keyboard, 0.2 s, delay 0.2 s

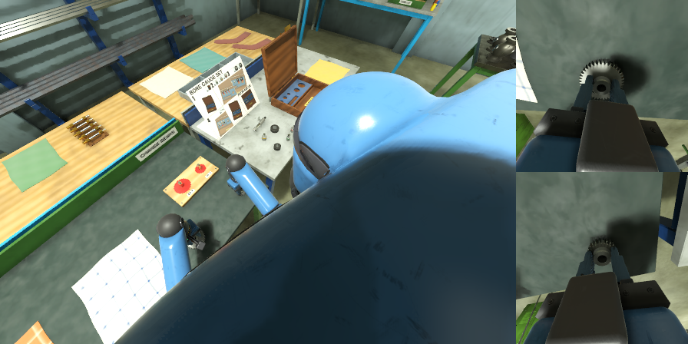R -84 773 350, 0 100 -1, 67 0 74, 33. L -273 775 123, 0 100 0, 67 0 74, 34. Base. Camera 804, 0 87 50, 100 0 0

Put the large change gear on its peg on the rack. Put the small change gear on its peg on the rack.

R> a2 r7 w1 x33 L> r13 w4 x10
